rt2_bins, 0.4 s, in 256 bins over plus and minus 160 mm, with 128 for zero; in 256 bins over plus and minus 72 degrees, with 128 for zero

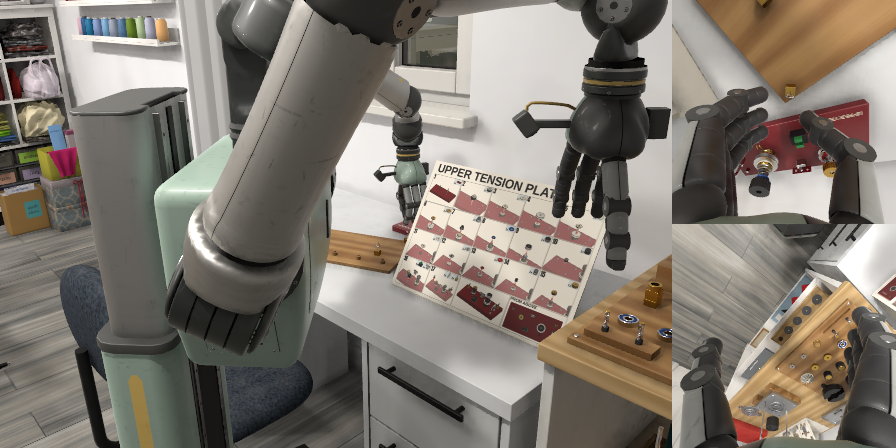R 467 -131 377, 0 0 -100, 0 100 0, 126, tips 0 -75 145, 23 74 147, 0 74 147, -23 74 147. L 263 694 89, 3 -7 -100, -43 90 -8, 32, tips 0 25 145, 23 -24 147, 0 -24 147, -23 -24 147. Base. Camera 260 -788 629, -12 93 -35, 99 11 -4

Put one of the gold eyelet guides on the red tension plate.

0 128 128 128 128 128 128 0 128 128 128 128 128 128 128 128 128 128 128 128 124 129 108 128 128 131 191 128 128 128 128 128 128 128 128 128 128 128 128 128 128 128
